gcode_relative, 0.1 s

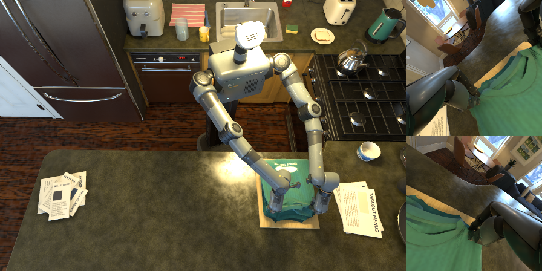R 703 -3 103, -6 3 -100, 85 -52 -7, 0, tips 16 38 124, 24 52 125, 6 51 125, -14 43 56. L 766 187 107, -8 3 -100, -91 40 9, 0, tips 16 -38 124, 24 -52 125, 6 -52 125, -13 -48 121. Base. Camera 841 -433 1459, -44 13 -89, 31 95 -1

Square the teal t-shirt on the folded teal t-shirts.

T1 G91 G1 X1.0 Y-0.2 Z-2.8 A0.1 B0.2 C0.0 S0.0
T2 G91 G1 X1.5 Y0.1 Z-3.0 A0.1 B0.4 C0.0 S0.0
